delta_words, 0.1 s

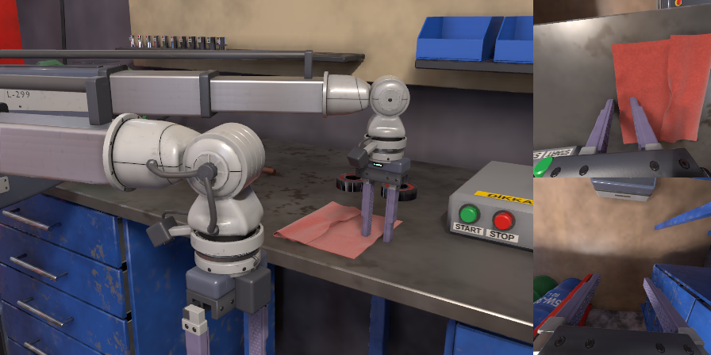R -39 367 472, 0 100 0, 58 0 81, 80. L 190 367 865, -2 100 2, -80 -3 60, 30. Camera 1279, 0 29 96, 100 1 0

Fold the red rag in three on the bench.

R right 0 L left 1 away 1 tipaway 0 close 3
